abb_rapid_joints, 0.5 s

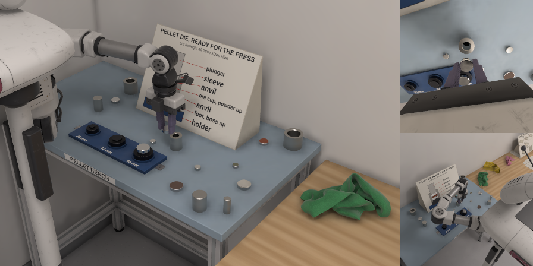R joints -50 99 87 124 82 88 106, 630 -85 88, 1 1 -100, 0 -100 -1, 30. Torso joints 632. Base. Camera -449 -1058 992, 66 52 -54, 62 -79 0
MoveAbsJ [-50.1,98.7,86.6,124.2,81.8,88.1,105.6], vmax, fine, tool0;
g_MoveTo 30.0;
Set_torso [632.0];
Set_base [0.0,0.0,0.0];

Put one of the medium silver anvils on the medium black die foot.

MoveAbsJ [-72.1,97.2,84.9,136.6,82.0,88.6,115.1], vmax, fine, tool0;
g_MoveTo 23.1;
